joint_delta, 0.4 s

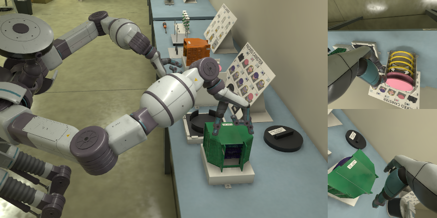R joints 132 41 -77 76 55 -87 25, 948 -343 242, -1 -35 -94, 100 -3 0, 76, tips 22 -7 154, 22 123 155, 8 54 93. L joints 143 52 -96 117 61 -70 -70, 816 203 224, 92 32 -21, 0 55 84, 3, tips 21 -41 153, 24 -75 155, 9 -54 93. Torso joints 301. Base. Camera 625 -1220 933, 7 83 -55, 100 -8 0

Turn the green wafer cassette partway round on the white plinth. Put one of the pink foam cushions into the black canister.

R500500500500500500500501t500500500i500500500m501500501 L497561475517503557290499t500501500i500500499m500499500 B500500500
